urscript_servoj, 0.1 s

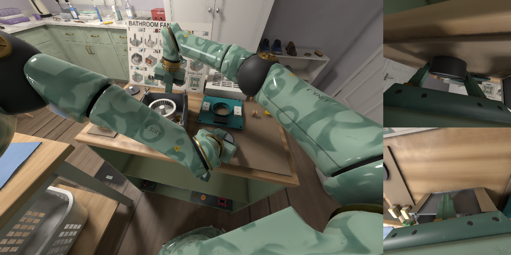R joints 102 7 -84 44 -117 104 23, 661 -60 926, 0 22 -97, -34 -92 -21, 0. L joints 120 -13 -118 111 47 -59 -57, 399 -204 890, 46 -62 -64, 80 60 0, 77. Torso joints 235. Base. Head -17 50. Camera 185 -23 1264, 61 -19 -77, -29 -96 0
servoj([1.7785, 0.1288, -1.4578, 0.7635, -2.0489, 1.8218, 0.4081]) # right
rq_move(255) # right
servoj([2.0979, -0.2274, -2.0677, 1.9410, 0.8161, -1.0233, -0.9917]) # left
rq_move(77) # left
set_torso([0.235])
set_base([0.000, 0.000, 0.0000])
set_head([-0.2957, 0.8739])

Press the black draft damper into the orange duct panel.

servoj([1.7836, 0.1318, -1.4574, 0.7704, -2.0491, 1.8253, 0.4108]) # right
servoj([2.1119, -0.2296, -2.0668, 1.9450, 0.8215, -1.0199, -0.9860]) # left
rq_move(100) # left
set_torso([0.233])
